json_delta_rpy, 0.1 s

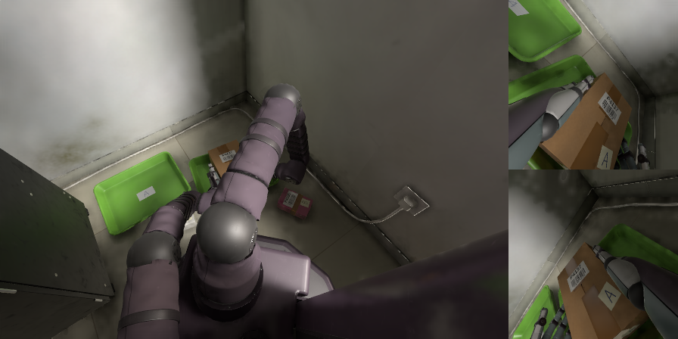R 147 -595 139, 93 27 -26, 10 -85 -51, 30, tips 61 119 83, 27 156 115, 4 171 117, -18 161 111, -41 136 97. L 174 -580 144, -49 -83 -29, -78 26 57, 31, tips 61 -118 83, 27 -159 110, 4 -170 116, -18 -162 111, -41 -134 99. Camera -17 -70 1034, 10 -51 -86, -98 -19 0

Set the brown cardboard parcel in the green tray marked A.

{"right": {"position": {"x": 2.7, "y": 4.9, "z": 1.8}, "rotation": {"roll": 0.2, "pitch": -0.6, "yaw": 0.7}}, "left": {"position": {"x": -4.9, "y": -1.7, "z": 1.6}, "rotation": {"roll": -0.5, "pitch": 0.5, "yaw": -0.9}}}
